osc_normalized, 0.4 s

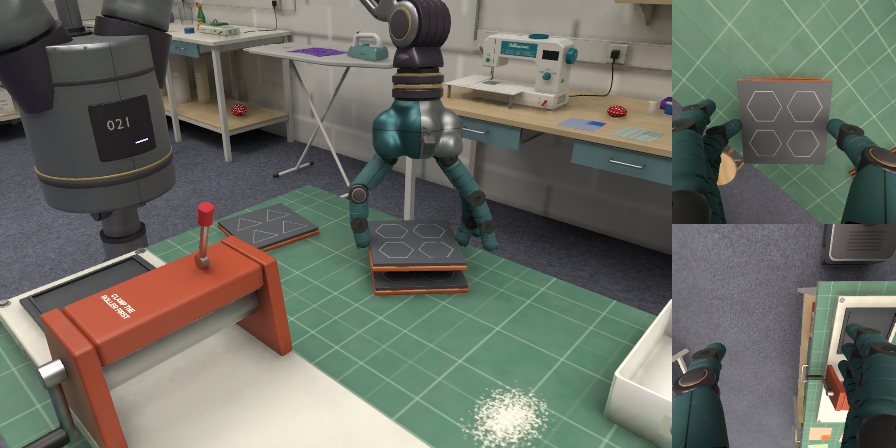R 626 -630 269, 0 0 -100, 0 100 0, 202, tips 0 -119 232, 37 116 235, 0 116 235, -37 116 235. L 944 153 44, 11 -12 -99, -69 -72 1, 149, tips 0 90 231, 37 -125 232, 0 -87 234, -37 -124 232. Camera 1454 -533 486, -64 62 -45, 70 71 -3

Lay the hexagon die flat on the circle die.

[-0.001, -0.002, 0.000, 0.000, 0.000, 0.000, -1.00, 0.000, 0.000, 0.000, 0.000, 0.000, 0.000, 0.000, 0.000, 0.000, 0.000, 0.000, 0.000, 0.021, 0.023, -0.142, 0.000, 0.000, 0.000, -0.32, 0.000, 0.000, 0.000, 0.000, 0.000, 0.000, 0.000, 0.000, 0.000, 0.000, 0.000, 0.000]
